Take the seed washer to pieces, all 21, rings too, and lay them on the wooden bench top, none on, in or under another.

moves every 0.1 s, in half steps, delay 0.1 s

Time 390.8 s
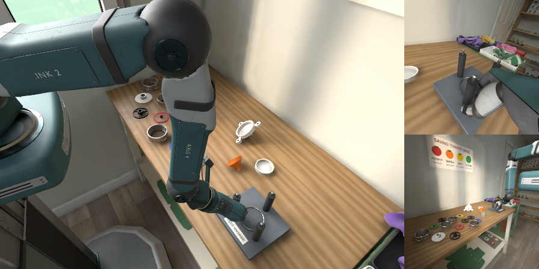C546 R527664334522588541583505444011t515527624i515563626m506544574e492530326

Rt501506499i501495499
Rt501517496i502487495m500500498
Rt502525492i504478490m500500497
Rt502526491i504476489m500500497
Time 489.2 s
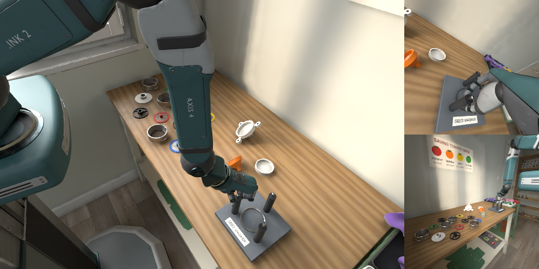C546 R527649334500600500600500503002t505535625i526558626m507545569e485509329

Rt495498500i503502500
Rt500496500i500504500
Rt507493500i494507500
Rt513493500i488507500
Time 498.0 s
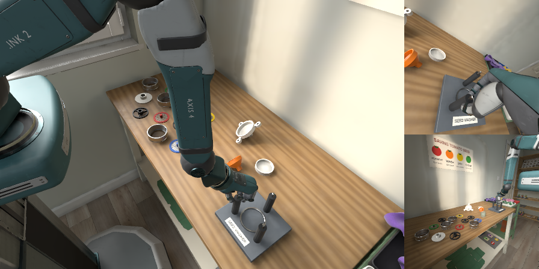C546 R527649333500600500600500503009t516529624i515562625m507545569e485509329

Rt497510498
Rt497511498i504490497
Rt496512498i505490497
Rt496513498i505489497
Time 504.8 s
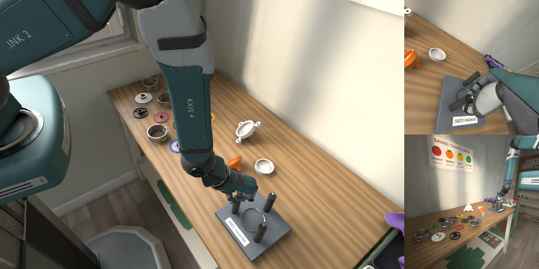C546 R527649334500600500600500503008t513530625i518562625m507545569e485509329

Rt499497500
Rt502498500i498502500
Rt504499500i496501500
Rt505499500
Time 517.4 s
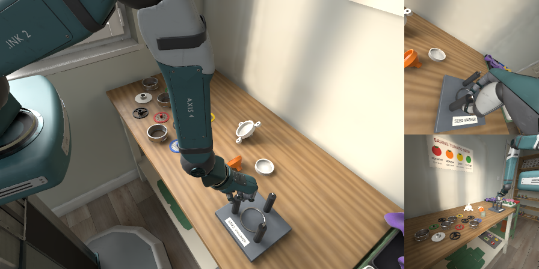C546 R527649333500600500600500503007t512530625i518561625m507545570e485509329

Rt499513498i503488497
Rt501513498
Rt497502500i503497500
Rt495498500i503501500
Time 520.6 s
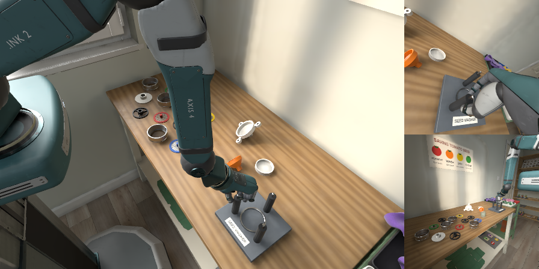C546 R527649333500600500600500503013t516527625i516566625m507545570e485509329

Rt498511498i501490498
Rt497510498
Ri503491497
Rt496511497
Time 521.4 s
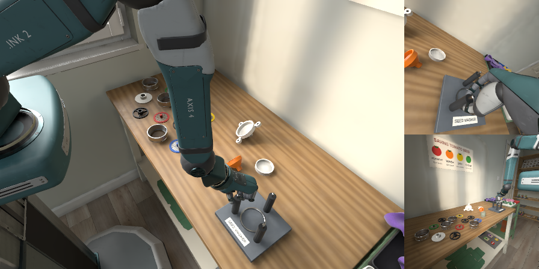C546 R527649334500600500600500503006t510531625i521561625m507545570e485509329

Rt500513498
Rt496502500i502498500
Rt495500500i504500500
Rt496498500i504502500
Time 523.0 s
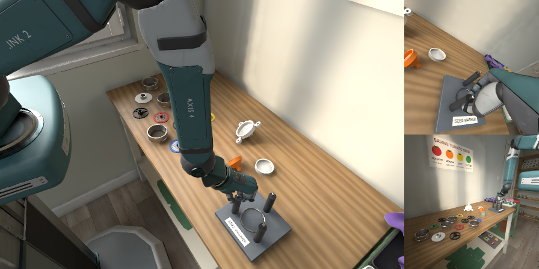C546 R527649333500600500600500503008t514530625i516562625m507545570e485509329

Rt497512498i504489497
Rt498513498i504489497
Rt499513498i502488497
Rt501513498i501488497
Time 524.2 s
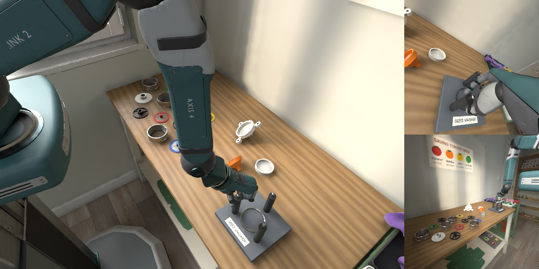C546 R527649333500600500600500503012t508528625i522565625m507545570e485509329

Rt506504499i496496499
Rt502510498i500490498
Rt500512498i501488498
Rt498510498
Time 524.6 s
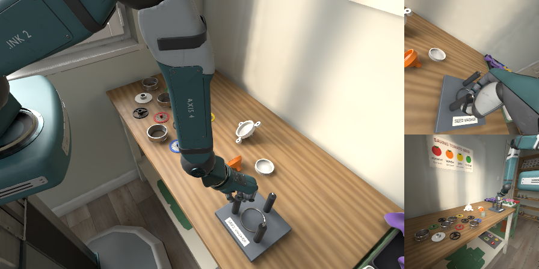C546 R527649333500600500600500503009t516530624i516563625m507545570e485509329

Rt497509498
Rt497510498i503490497
Rt497511498i504490497
Rt498512498i505489497
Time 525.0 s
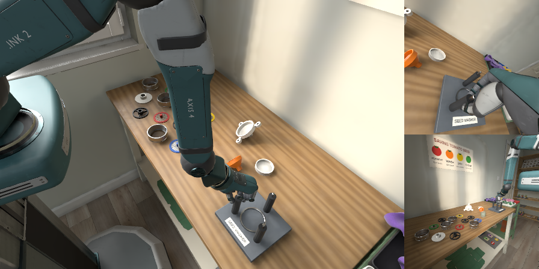C546 R527649333500600500600500503008t513530625i516562625m507545570e485509329

Rt498512498i504489497
Rt499513498i503488497
Rt500513498
Ri500489497
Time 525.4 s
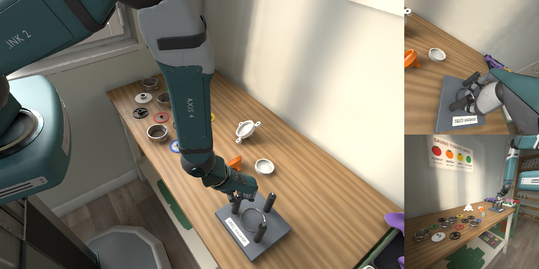C546 R527649334500600500600500503004t506533625i524559625m507545570e485509329

Rt498501500i503499500
Rt496498500i505501500
Rt497497500i504503499
Rt501495500i499505500
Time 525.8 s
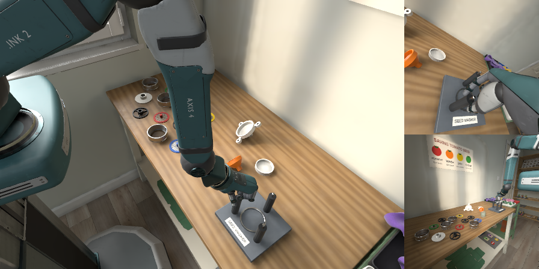C546 R527649334500600500600500503002t501534625i529558625m507545570e485509329

Rt508493500i492507500
Rt514493500i487507500
Rt514495500i488504500
Rt508501500i493499500
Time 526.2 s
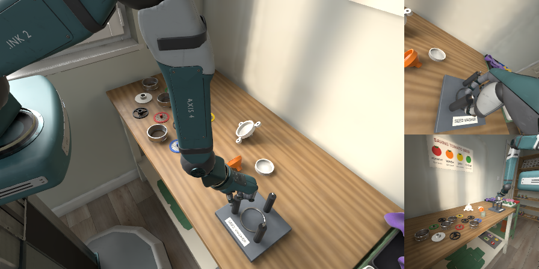C546 R527649333500600500600500503012t508528625i522565625m507545570e485509329

Rt503508499i498492499
Rt501512498i501488498
Rt498510498i501489498
Rt498509498
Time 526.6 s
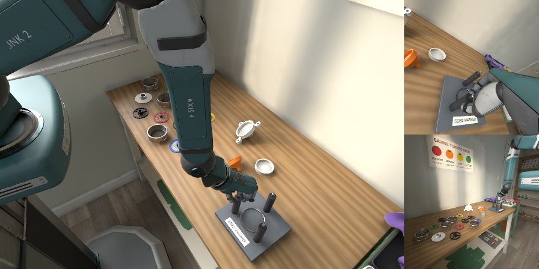C546 R527649333500600500600500503008t516530625i515562625m507545570e485509329

Rt497510498i502490497
Rt498510498i504490497
Rt497511498i505490497
Rt498513498i505490497
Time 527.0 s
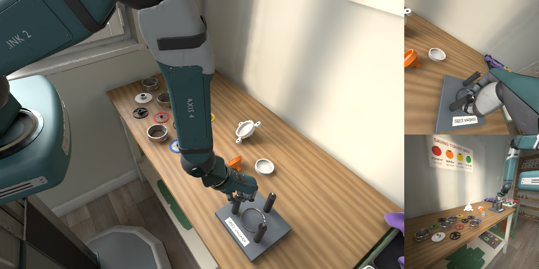C546 R527649333500600500600500503008t512530625i517561625m507545570e485509329

Rt498513498i504489497
Rt499513498i502488497
Rt501512498
Rt497502500i502498500
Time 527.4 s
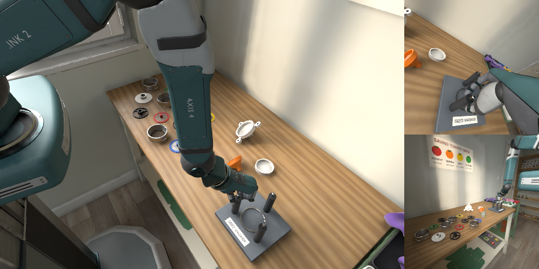C546 R527649333500600500600500503003t505534625i525559626m507545570e485509329

Rt497499500i504500499
Rt496498500i505502500
Rt499496500i501504500
Rt505493500i495507500
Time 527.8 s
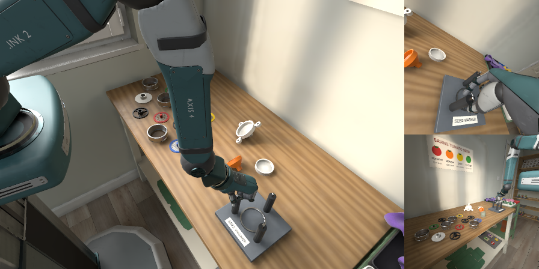C546 R527649333500600500600500503002t501535625i529558625m507545570e485509329

Rt512492500i488508500
Rt515494500i487506500
Rt510499500i491501500
Rt505505499i497494499
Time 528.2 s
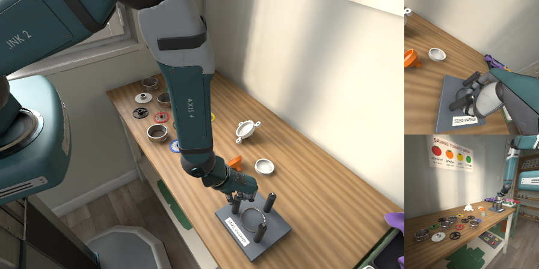C546 R527649333500600500600500503014t511527625i519566625m507545570e485509329

Rt502510498i501489498
Rt501512498i502488498
Rt498510498
hold
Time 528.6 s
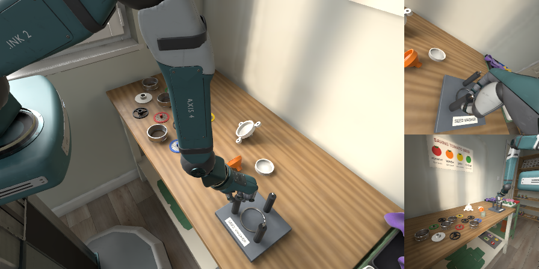C546 R527649333500600500600500503008t516530624i516562625m507545570e485509329

Rt498509498
Rt498510498i502490497
Ri503490497
Rt498511498i503490497
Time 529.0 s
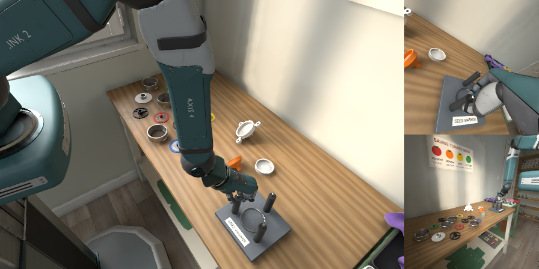C546 R527649333500600500600500503008t513530625i516562626m507545570e485509329

Ri503490497
Rt499511498
Ri501490497
Rt499499500i502501500
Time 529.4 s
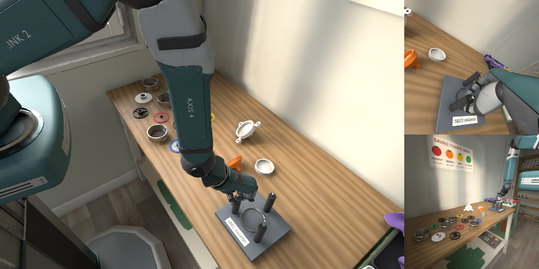C546 R527649333500600500600500503006t508532625i521561626m507545570e485509329

Rt499496500i503504500
Rt500496500
Rt502496500i498504500
Rt507496500i494503500
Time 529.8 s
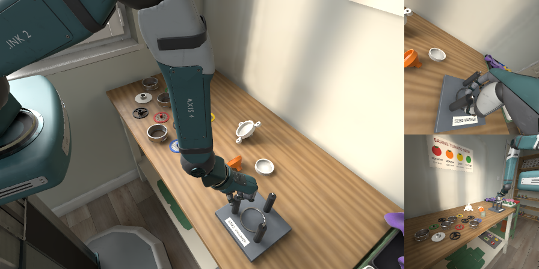C546 R527649333500600500600500503010t506529625i524564625m507545570e485509329

Rt509497500i491502500
Rt508500500i494500500
Rt504504499i497496499
Rt502509498i501491498
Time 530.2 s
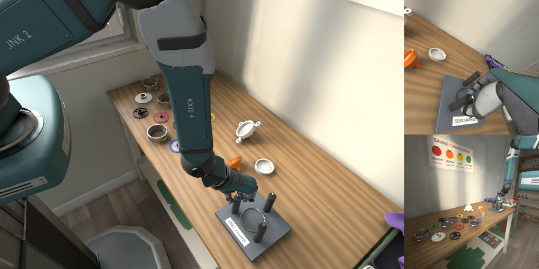C546 R527649333500600500600500503015t515526625i515567626m507545570e485509329

Rt501512498i502488498
Rt498510498i502490498
hold
Rt498509498
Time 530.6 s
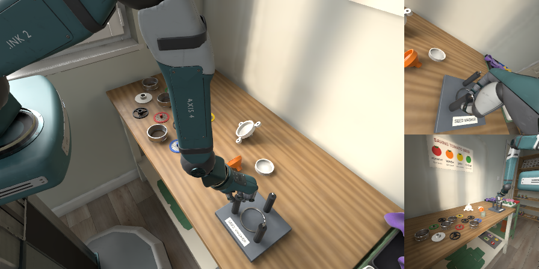C546 R527649333500600500600500503008t516530624i516562625m507545570e485509329

hold
Rt500509498i501491497
Rt500509498
hold
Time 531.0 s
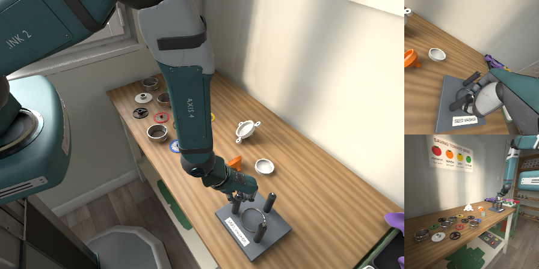C546 R527649333500600500600500503008t513530624i516562625m507545570e485509329

Rt500510498i502491497
hold
Rt502509498i501493498
Rt502503499i500498499
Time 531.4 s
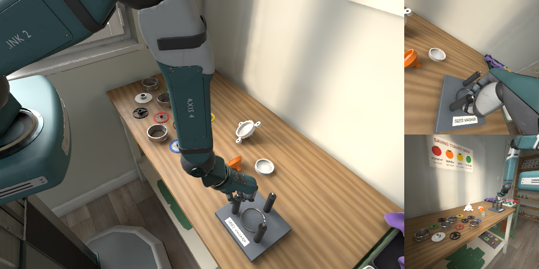C546 R527649333500600500600500503008t512530625i517561625m507545570e485509329

Rt501497500i500504500
Rt501495500i501505500
Ri500504500
Rt501498500i499502500
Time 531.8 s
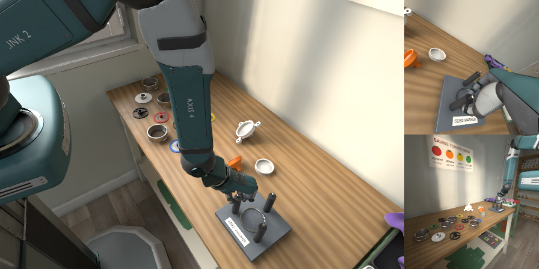C546 R527649333500600500600500503012t513528625i517565625m507545570e485509329

Rt502499500
Ri499500500
Rt500500499m500500501
Rt501500500m499499504
Ri499501500
Rt500504500i499497500
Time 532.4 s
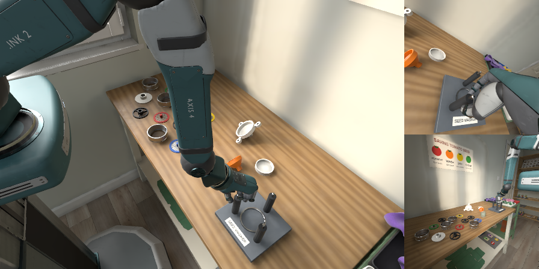C546 R527649333500600500600500503015t514526624i516567625m507544572e485509329

Rt500505500
Rt500505500i500496500
Rt500504500i500496500
Rt500499500i500498500
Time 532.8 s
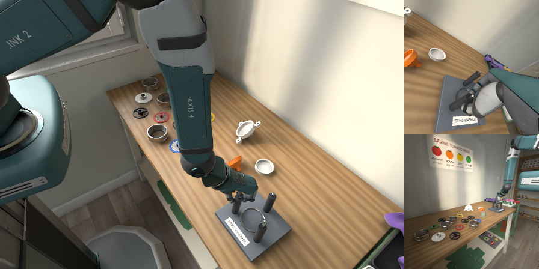C546 R527649333500600500600500503009t515530624i515564625m506544574e485509329

Rt500503499i500497499
Rt501507498i501494498m500500497
hold
Rt501507498m500500497
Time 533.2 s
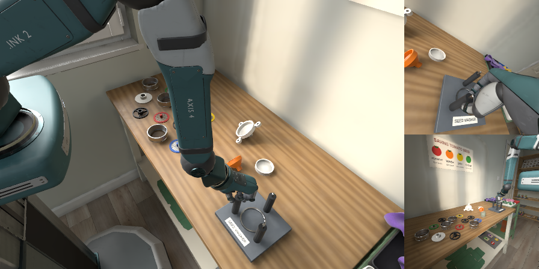C546 R527649333500600500600500503008t515531624i515563625m506544572e485509329

Ri501494499m500500497
Rm500500497
Rm500500497
Rt500507499i501493498m500500497
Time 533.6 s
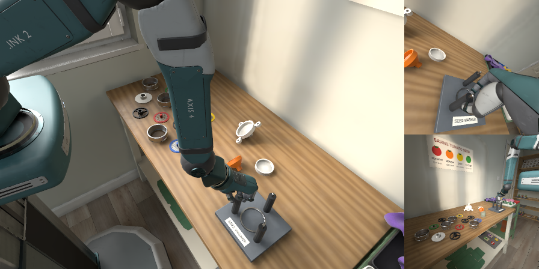C546 R527649333500600500600500503007t515531624i515563625m506544569e485509329

Rm500500497
Rm500500497
hold
Rm500501498
hold
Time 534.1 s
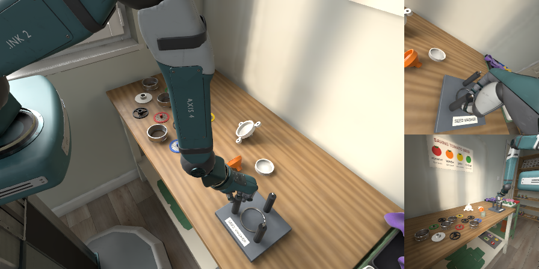C546 R527649333500600500600500503007t515531625i516563625m506544564e485509329

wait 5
Rt501504499i501497499m500500501
Rt500496500i500504500m500500502
Rt500495500i500504500m500500503
Rm500500503
Rt501498500i499502500
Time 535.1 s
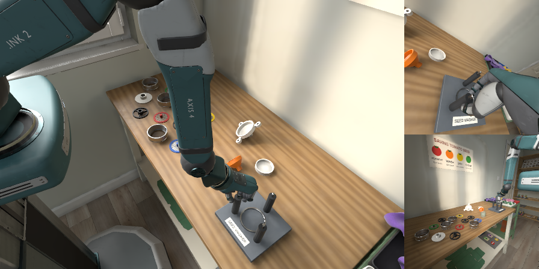C546 R527649333500600500600500503013t515527625i516566625m506545566e485509329

Rm500500502
Rt501501500i499499500
Rt501505499i500495499m500500502
Rt501510499i501490499
Rt501512498i502488498
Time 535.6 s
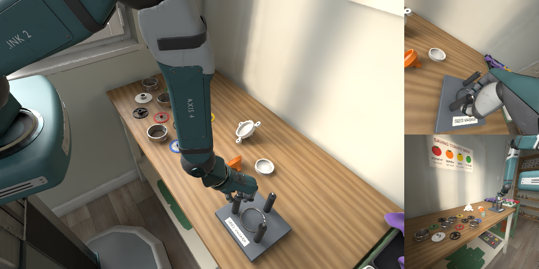C546 R527649333500600500600500503013t516528624i515566625m507545568e485509329

Rt498510498i502490498
Rt497509498
Rt497510498i503490497m500500501
Rt497510498i504490497
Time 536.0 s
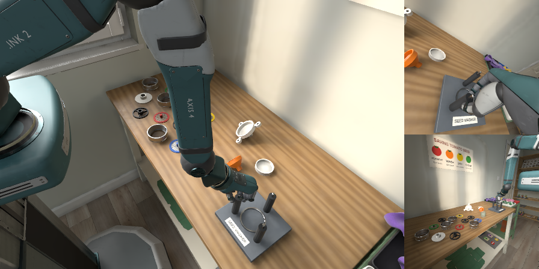C546 R527649333500600500600500503008t515531624i516563625m507545569e485509329

Rt497511498i504489497
Rt498512498i504489497
Rt499513498i503488497
Rt500513498
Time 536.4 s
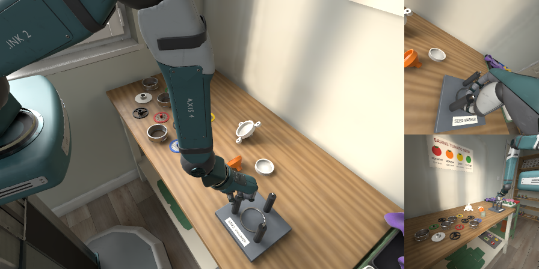C546 R527649333500600500600500503005t508533625i522561625m507545570e485509329

Ri500489497
Rt498501500i503499500
Rt496498500i504501500
Ri504502500
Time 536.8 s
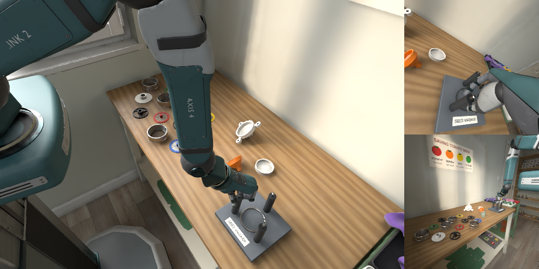C546 R527649334500600500600500503000t503536624i527558625m507545570e485509329

Rt501495500i500505500
Rt508493500i493507500
Rt513493500i487507500
Rt513495500i487504500
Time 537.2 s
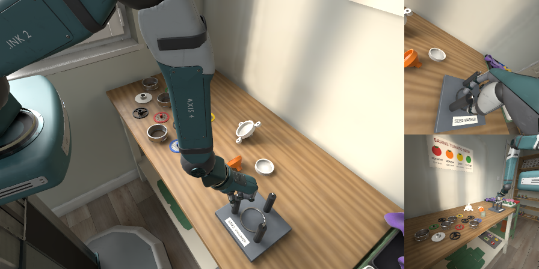C546 R527649333500600500600500503007t503531624i527563625m507545570e485509329

Rt509500500i493499500
Rt504507499i498493499
Rt502512498i501488498
Rt498511498i501489498
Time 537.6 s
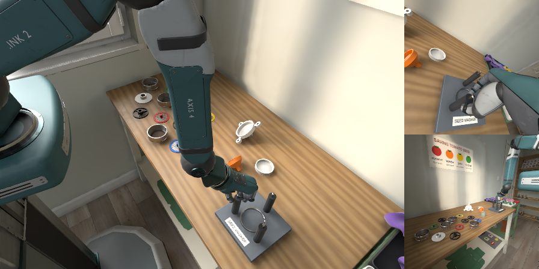C546 R527649333500600500600500503010t516530624i516565625m507545570e485509329

hold
Rt497509498i502490497
Rt498510498i504490497
Rt498511498i505490497
